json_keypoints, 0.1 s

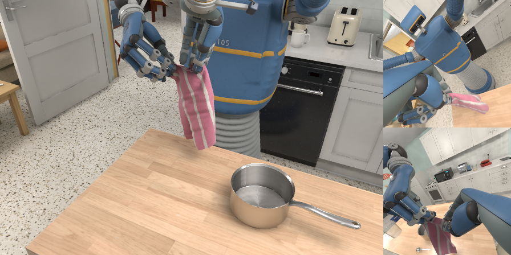R 615 -4 326, -1 81 -59, 100 1 0, 0, tips 26 63 198, 36 84 201, 7 79 199, -22 81 194. L 621 100 357, 5 -21 -98, 97 26 0, 0, tips 26 -63 198, 36 -85 201, 7 -80 199, -22 -80 193. Camera 1427 462 737, -74 -36 -57, -43 90 1
{"right": {"points": [616.8, -100.6, 396.7, 605.4, -3.8, 326.0, 625.4, -3.5, 326.0], "thumb": [25.8, 63.1, 198.3], "index": [35.9, 84.1, 201.0], "middle": [7.3, 78.6, 198.5], "ring": [-22.2, 81.0, 193.6]}, "left": {"points": [614.4, 124.5, 473.9, 630.3, 102.3, 356.7, 611.0, 97.1, 356.8], "thumb": [25.7, -63.0, 198.1], "index": [36.4, -84.6, 201.2], "middle": [7.2, -80.1, 199.4], "ring": [-22.2, -80.5, 193.4]}}

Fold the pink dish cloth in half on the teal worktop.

{"right": {"points": [616.7, -101.8, 396.9, 605.3, -4.8, 326.4, 625.3, -4.5, 326.4], "thumb": [30.3, 96.7, 184.8], "index": [35.3, 61.6, 192.0], "middle": [8.0, 71.2, 194.9], "ring": [-22.2, 80.9, 193.7]}, "left": {"points": [614.5, 125.6, 474.1, 630.5, 103.8, 356.7, 611.2, 98.6, 356.7], "thumb": [30.2, -96.4, 184.7], "index": [35.4, -61.0, 192.0], "middle": [8.0, -72.1, 194.7], "ring": [-22.2, -81.0, 193.2]}}
